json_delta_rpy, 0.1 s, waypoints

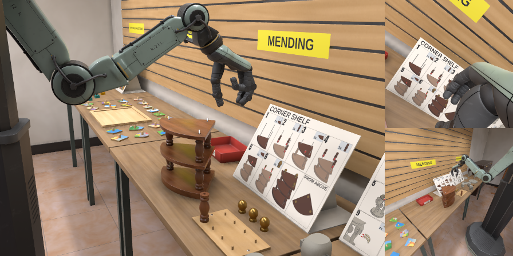R 182 -619 343, 0 0 -100, 19 -98 0, 46, tips 20 24 149, 31 88 150, 8 89 150, -13 48 79. Base. Camera -849 -335 576, 94 -16 -29, -16 -99 0

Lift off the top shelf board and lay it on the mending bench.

{"arm": {"position": {"x": -0.8, "y": -0.3, "z": -0.1}, "rotation": {"roll": 0.3, "pitch": 0.0, "yaw": 0.1}, "thumb": {"thumb_x": 0.1, "thumb_y": 0.5, "thumb_z": -0.1}, "index": {"index_x": -0.3, "index_y": 0.2, "index_z": 0.0}, "middle": {"middle_x": -0.1, "middle_y": 0.1, "middle_z": 0.0}, "ring": {"ring_x": 0.0, "ring_y": 0.0, "ring_z": 0.1}}, "base": {"forward": -3.2, "left": 0.0, "turn_left": 1.1}}
